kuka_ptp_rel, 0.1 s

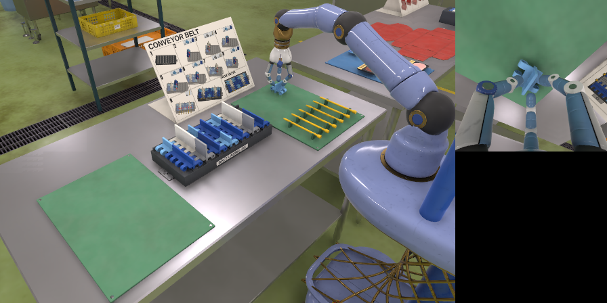R joints 13 62 -3 46 3 72 -22, 674 -155 45, 0 0 -100, 99 12 0, 31, tips 0 -24 147, 21 12 146, -20 12 146. Torso joints 530. Base. Camera -133 914 725, 56 -54 -62, -69 -72 0

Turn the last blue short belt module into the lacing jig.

PTP_REL {A1 0.00, A2 0.10, A3 0.01, A4 0.25, A5 0.00, A6 -0.36, A7 0.00}
GRIP(31.6)
